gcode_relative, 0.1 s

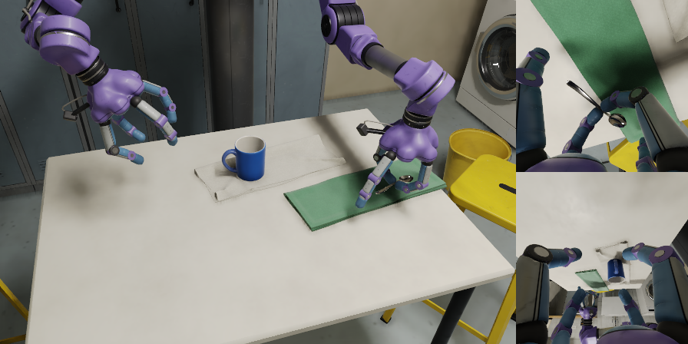R 500 -330 188, 9 49 -87, -59 73 35, 104, tips 0 -62 178, 62 0 179, 0 62 179, -62 0 179. L 694 205 54, 0 -7 -100, -95 -31 2, 1, tips 0 10 163, 122 0 174, 0 -11 163, -132 0 169. Camera 1371 -391 769, -73 26 -63, 33 94 1

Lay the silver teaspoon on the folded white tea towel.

T1 G91 G1 X0.0 Y0.0 Z0.0 A0.0 B0.0 C0.0 S104.6
T2 G91 G1 X-14.7 Y-4.2 Z1.9 A-0.9 B1.2 C3.8 S0.0
